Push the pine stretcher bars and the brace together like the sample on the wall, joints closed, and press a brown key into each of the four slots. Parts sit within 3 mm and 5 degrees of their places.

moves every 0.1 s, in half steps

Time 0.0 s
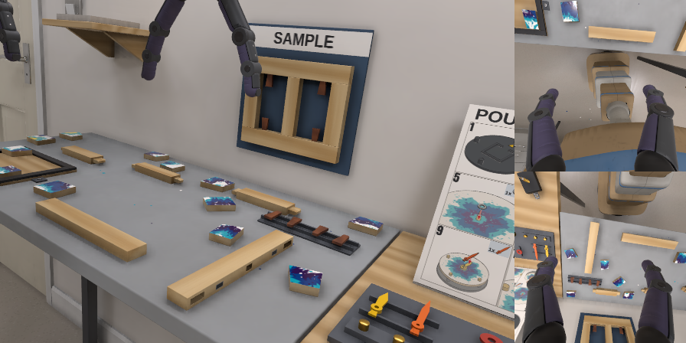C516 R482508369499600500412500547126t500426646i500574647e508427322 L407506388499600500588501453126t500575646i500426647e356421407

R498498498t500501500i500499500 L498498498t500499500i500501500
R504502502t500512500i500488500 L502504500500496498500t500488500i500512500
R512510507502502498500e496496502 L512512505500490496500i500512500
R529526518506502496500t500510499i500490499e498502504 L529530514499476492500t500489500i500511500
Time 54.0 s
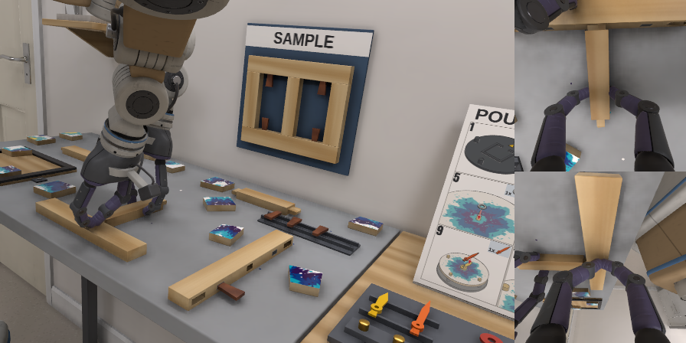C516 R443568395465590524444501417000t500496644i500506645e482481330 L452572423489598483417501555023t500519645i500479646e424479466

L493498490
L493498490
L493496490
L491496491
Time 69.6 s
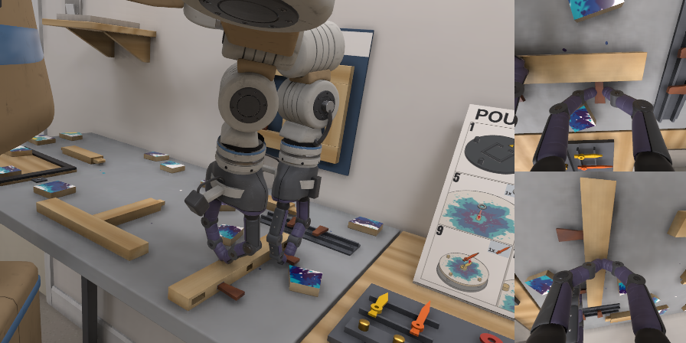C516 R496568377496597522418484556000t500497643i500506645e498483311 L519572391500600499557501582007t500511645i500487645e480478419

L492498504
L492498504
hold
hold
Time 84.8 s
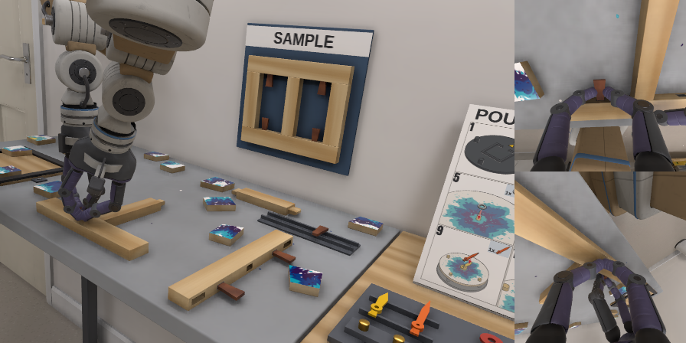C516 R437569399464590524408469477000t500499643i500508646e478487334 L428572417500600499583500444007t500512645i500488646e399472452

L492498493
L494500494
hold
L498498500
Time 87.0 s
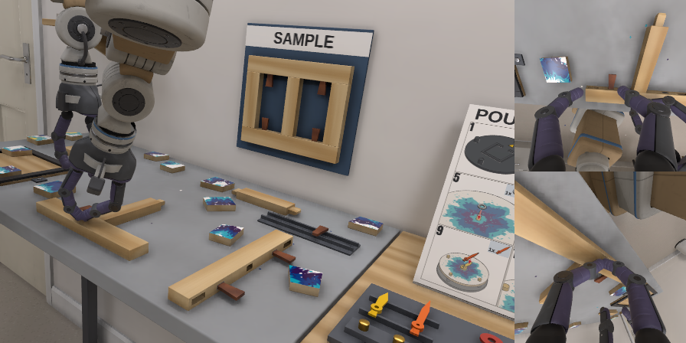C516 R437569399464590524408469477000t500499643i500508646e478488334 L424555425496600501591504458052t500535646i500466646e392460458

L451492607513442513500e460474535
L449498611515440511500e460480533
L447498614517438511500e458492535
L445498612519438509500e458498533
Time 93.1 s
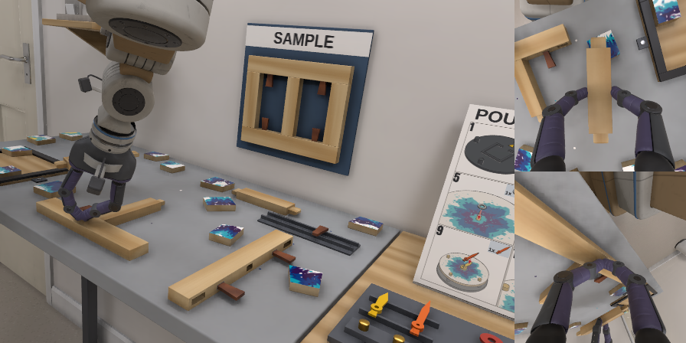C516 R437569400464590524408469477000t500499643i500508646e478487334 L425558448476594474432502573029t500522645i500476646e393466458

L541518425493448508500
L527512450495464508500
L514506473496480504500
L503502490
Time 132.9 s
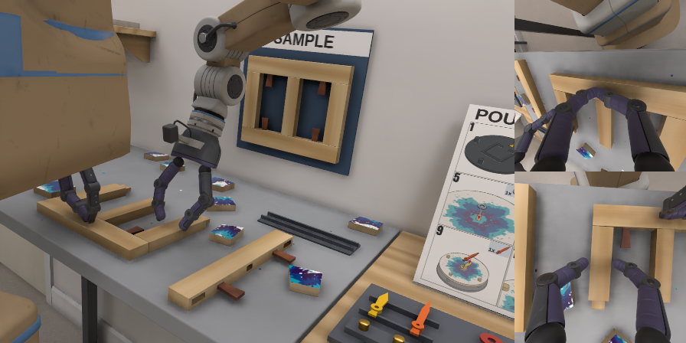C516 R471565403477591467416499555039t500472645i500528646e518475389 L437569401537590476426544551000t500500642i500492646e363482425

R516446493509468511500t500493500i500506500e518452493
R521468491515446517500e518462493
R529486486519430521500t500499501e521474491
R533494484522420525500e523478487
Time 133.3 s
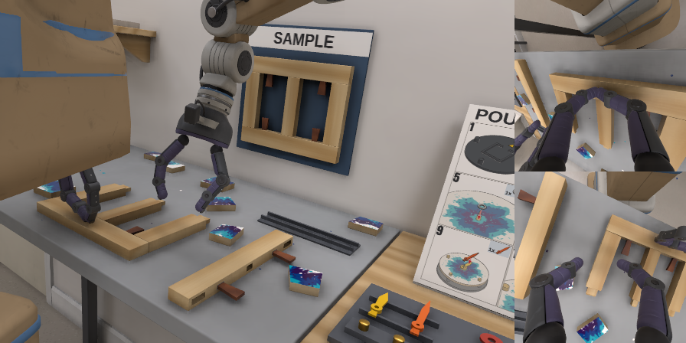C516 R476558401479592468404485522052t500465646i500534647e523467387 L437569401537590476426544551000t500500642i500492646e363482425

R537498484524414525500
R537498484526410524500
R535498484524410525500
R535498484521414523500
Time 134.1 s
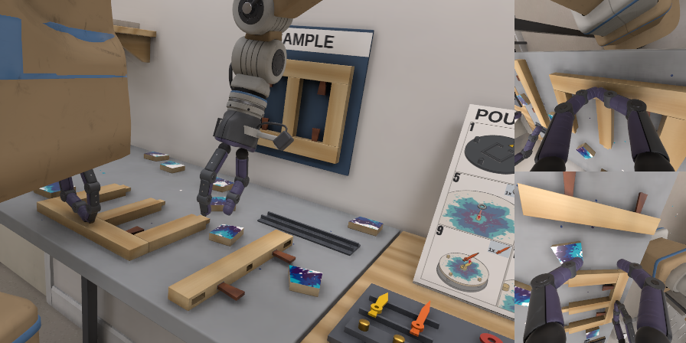C516 R490558396483595475457470415052t500465646i500534647e534459379 L437569401536590476426544551000t500500642i500492646e363482425

R535500484521410517500e527502478
R535502484519410517500e525506478
R535504484519408515500e529510476
R535504484519410515500e526514474
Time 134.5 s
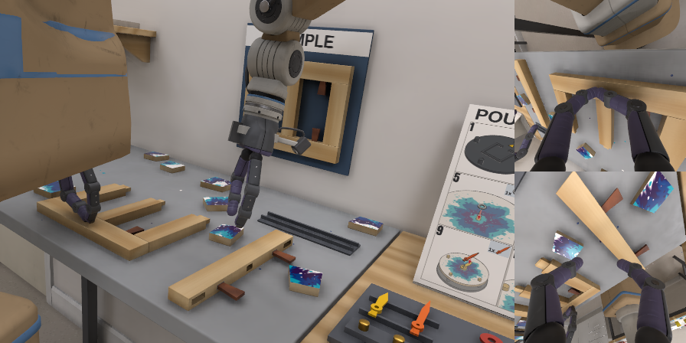C516 R499559392486597480530485406052t500465646i500534647e540460373 L437569401536590476426544551000t500500642i500492646e363482425

R533508484517414513500e521508479
R529508486515424511500e517510481
R521504491510442507500e517510485
R514502493506464506500
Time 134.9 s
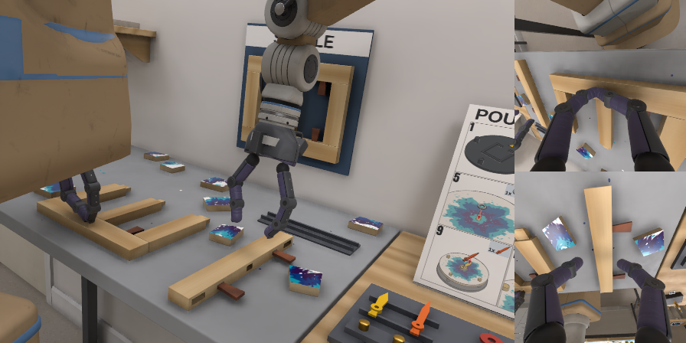C516 R505560390488598483576498435052t500465646i500534647e544462368 L437569401536590476426544551000t500500642i500492646e363482425

R506502496504484502500
hold
R500498498500500500500
hold
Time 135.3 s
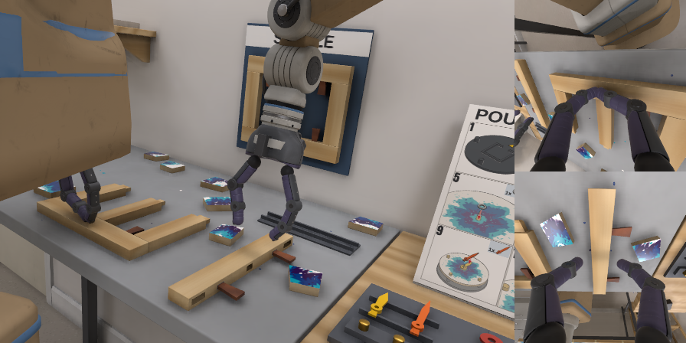C516 R506561390488598484581500441052t500465646i500534647e545462368 L437569401536590476426544551000t500500642i500492646e363482425

hold
hold
R500516498500498500500
R502534498
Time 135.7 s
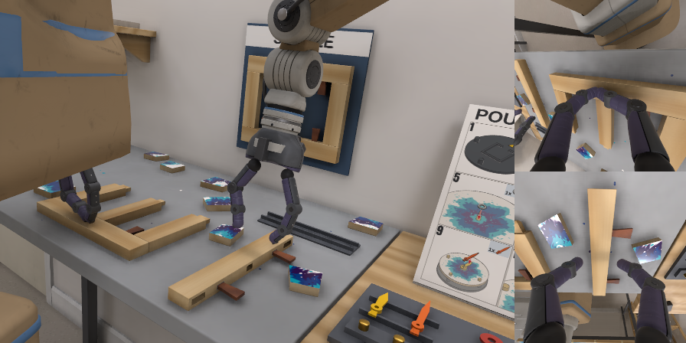C516 R506563390488598483581500441052t500465646i500534647e545463368 L437569401536590476426544551000t500500642i500492646e363482425

R502542500500498500500
R502542500500496500500
R500530498
R500520498
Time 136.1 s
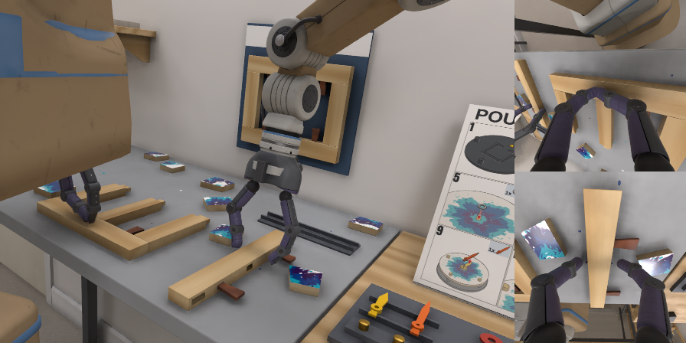C516 R507571390488598483582500443052t500465646i500534647e544468370 L437569401536590476426544551000t500500642i500492646e363482425

hold
hold
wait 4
Rt500506500i500494500
Rt500513500i500488500
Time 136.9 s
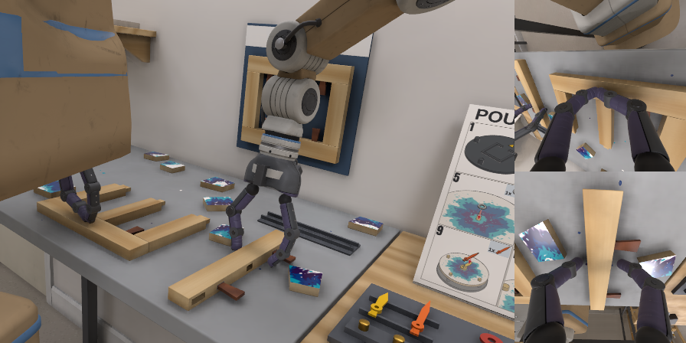C516 R507572390488598483582500443050t500466646i500533647e543469370 L437569401536590476426544551000t500500642i500492646e363482425

Rt500513500i500488500
Ri500489500
Rt500509497i500487496
Rt500521491i500470487
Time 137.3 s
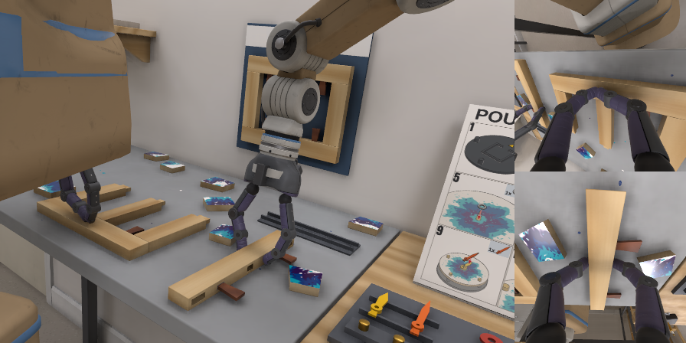C516 R507572390488598483582500443031t500476647i500524647e543469370 L437569401536590476426544551000t500500642i500492646e363482425

Rt500531484i500457475
Rt500531484i500457475
R498496498t500532484i500455474
R500482498
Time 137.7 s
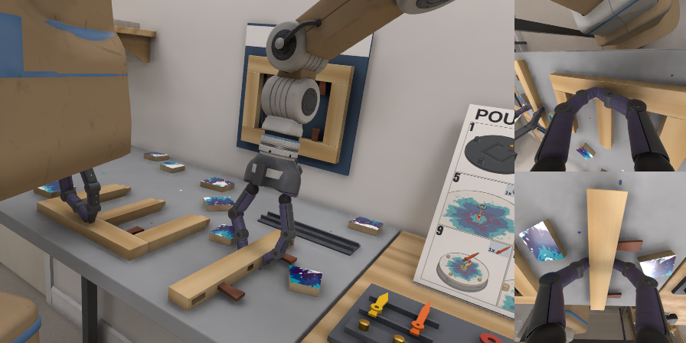C516 R507572390488598483582500443029t500478645i500524646e543469370 L437569401536590476426544551000t500500642i500492646e363482425

R500464498t500531485
R496438502502506500500
R489424511500514498500
R474438530500532496500
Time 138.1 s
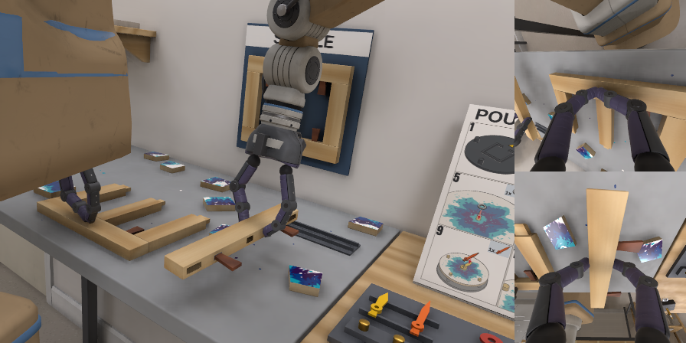C516 R505559392488598485577500437029t500478645i500524646e545463368 L437569401536590476426544551000t500500642i500492646e363482425

R459460551502552494500
R446484568504568494500
R437494578504578496500e455506547
R431500583504584498500e451512549
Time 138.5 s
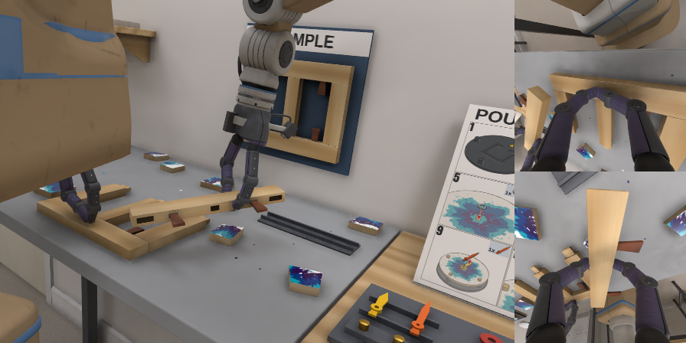C516 R493556407486599494537499407029t500478645i500524646e538462375 L437569401536590476426544551000t500500642i500492646e363482425

R431502583504586500500e447516547
R433508578504584502500
R431514581504584504500
R437516578502580506500
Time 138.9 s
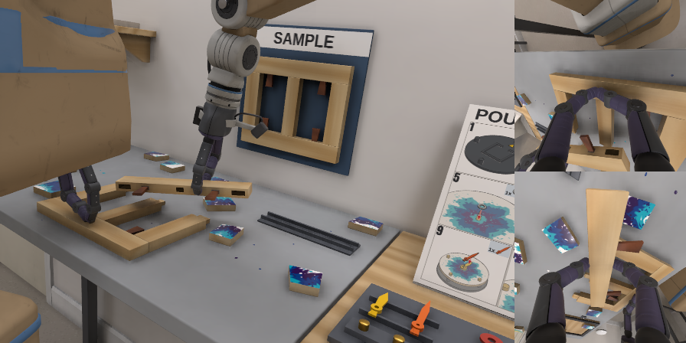C516 R479559424484599504477500403029t500478645i500524646e526467385 L437569401536590476426544551000t500500642i500492646e363482425

R444514570503574508500
R459510551504554506500
R476504530504532504500
R491502513502516502500
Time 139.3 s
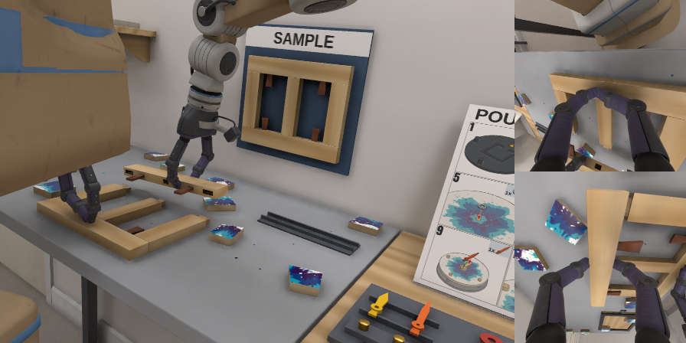C516 R471561434483598511445500416029t500478645i500524646e517472390 L437569401537590476426544551000t500500642i500492646e363482425

hold
hold
hold
hold
R502512500
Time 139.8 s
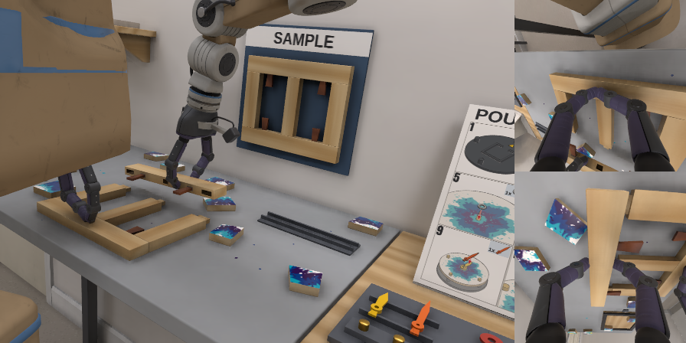C516 R471561434483598511444500417029t500478645i500524646e517472390 L437569401537590476426544551000t500500642i500492646e363482425

R502526502500498500500
R502534504
R504534504502498500500
R504530500
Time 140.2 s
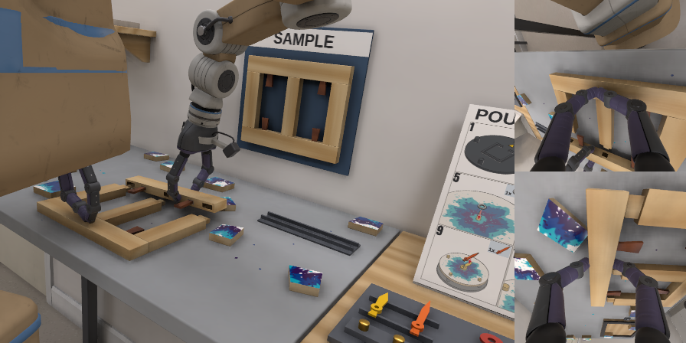C516 R472569435484598511446500416029t500478645i500524646e515476390 L437569401537590476426544551000t500500642i500492646e363482425

R502524500
R502516498
R502518498t500529486
R502518496498500500500
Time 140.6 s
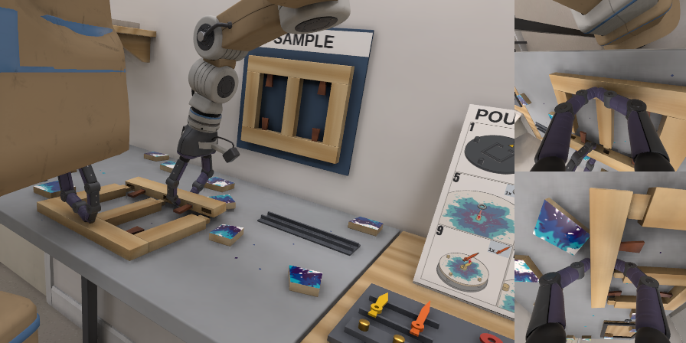C516 R471570436483598512446501416029t500481644i500526646e515478390 L437569401537590476426544551000t500500642i500492646e363482425

R502516496
hold
hold
hold
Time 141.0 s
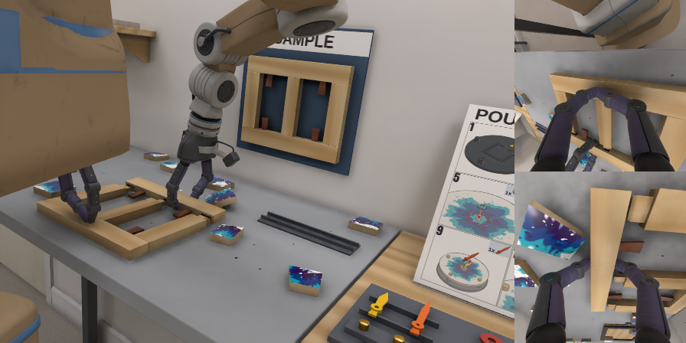C516 R472572436483598511446500416029t500480644i500526646e514479390 L437569401537590475426544551000t500500642i500492646e363482425

Rt500529486i500454475
hold
hold
R502498494500502500500
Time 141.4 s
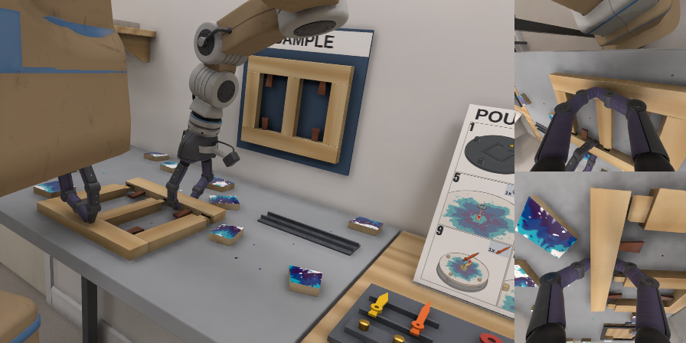C516 R472572436483598511445500416029t500480644i500526646e515479390 L437569401537590476426544551000t500500642i500492646e363482425

R501498492
R501498490500502500500
R497498490
R496498492
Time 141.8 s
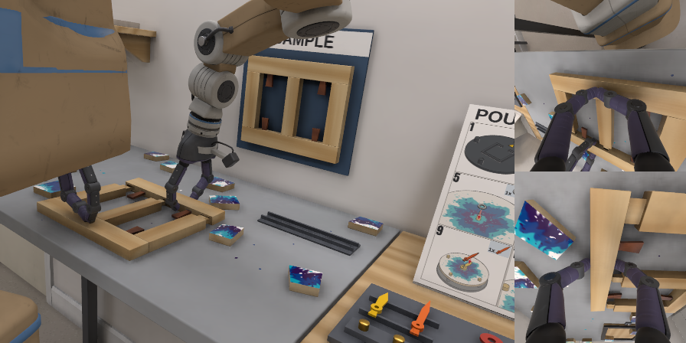C516 R471572434483598511444500417029t500480644i500526646e516479390 L437569401537590476426544551000t500500642i500492646e363482425

R494498494
R494498494
R494498492500498500500
R495498490500496500500
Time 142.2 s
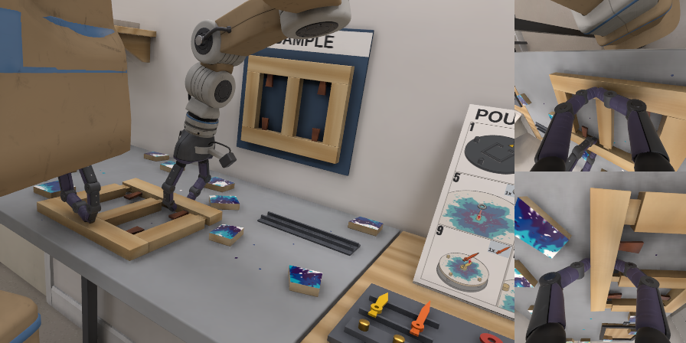C516 R470572433483598511445500416029t500480644i500526646e515479390 L437569401537590476426544551000t500500642i500492646e363482425

R495496490502496500500
hold
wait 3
Rt500530485
hold
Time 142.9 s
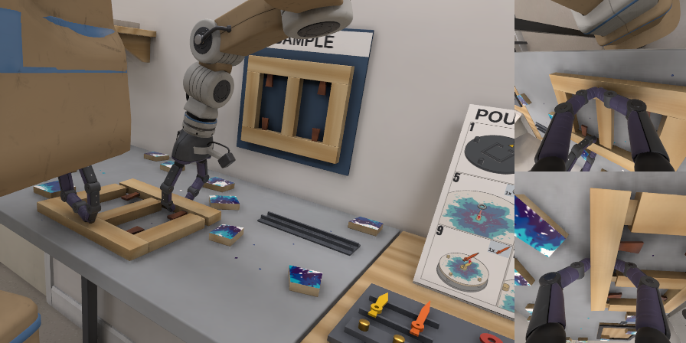C516 R470572433483598511446500416029t500480644i500526646e516479390 L437569401537590476426544551000t500500642i500492646e363482425

hold
R500498496
R496498492
R493498488500498500500
R493498488
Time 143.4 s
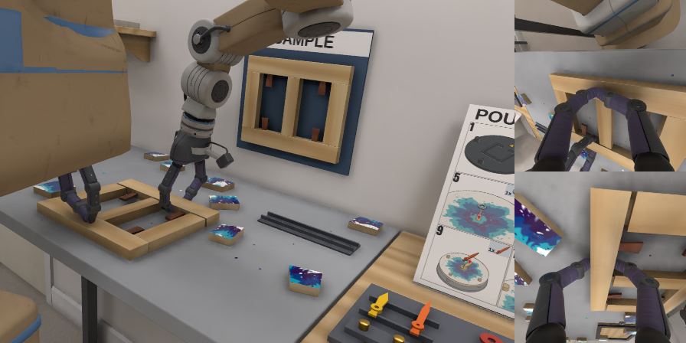C516 R469572431483598511447501415029t500480644i500525646e516479390 L437569401537590476426544551000t500500642i500492646e363482425

R495498488
R493498486
R493498488
R495498490i500456476
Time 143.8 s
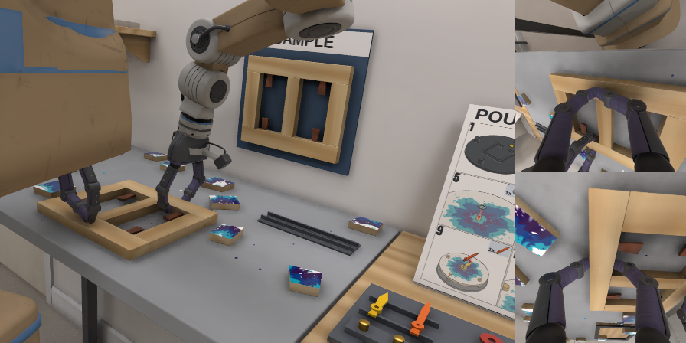C516 R468572430483598512446501416029t500479645i500524646e516480389 L437569401537590475426544551000t500500642i500492646e363482425

hold
hold
Ri500457477
hold
hold
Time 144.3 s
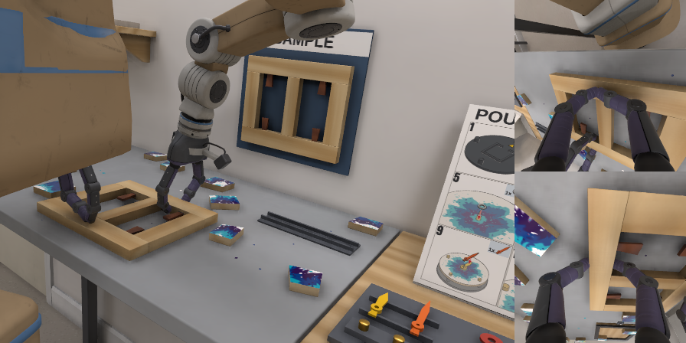C516 R468572430483598512446501416029t500478645i500524646e517480389 L437569401537590475426544551000t500500642i500492646e363482425

R498498496t500517493i500476492 Lt500483489i500537474
R500494498500500500500t500501500i500500501 L500512496t500508501i500509493
R500480498t500498500i500502500 L498494498502500500500t500534505i500471501
R498462498t500497500i500504500 L494472500500502500500t500548505i500458501
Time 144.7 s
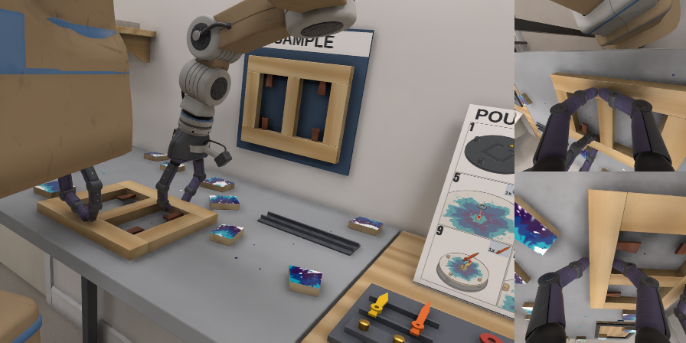C516 R468570430483598511446500416034t500476646i500526647e517479389 L437568401537590476427544552015t500512643i500481646e363482425

R495442490500500498500t500490500i500509499 L492454503502506498500t500547505
R491432479498500494500t500478500i500521500e496454506 L490452503506512498500t500542499i500477499
R479444457491500489500t500476500i500523500e479456511 L488464507512530493500t500529496e494464504
R467468430487500483500e455468519 L485478513519548491500t500507498e498464504
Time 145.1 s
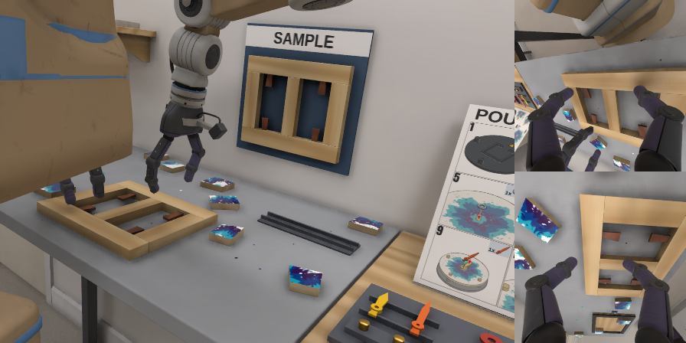C516 R465558424488599508446500416077t500453646i500546647e517471390 L435560403536590476437543565096t500562644i500450647e361475426

R456488409482500475500e425462525 L481490517527564488500t500494501e498466500
R451502397480502471500i500503500e399456526 L479496517529572486500t500490502
R451510397480502471500e389466521 L477498521531576486500
R458516406482502475500e399490512 L477500521531576486500t500497501
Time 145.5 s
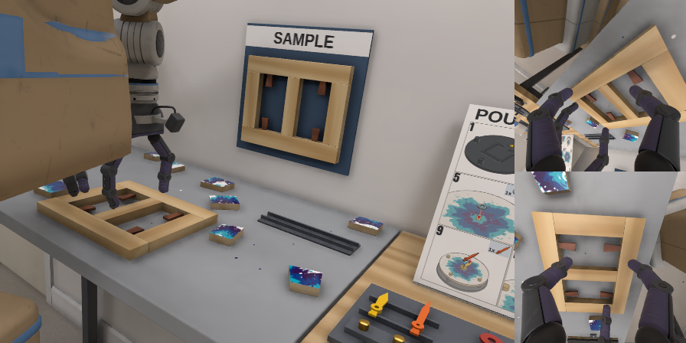C516 R456559403507600496445500416086t500449646i500551647e499463395 L431559407533592477484529594087t500553646i500449647e360468426

R469514430487500481500e422498507 L479502521531578486500
R481508453491500489500e448496501 L479504521529576486500
R492504476494500494500e472494500 L481504521527572488500
L483504519523566490500
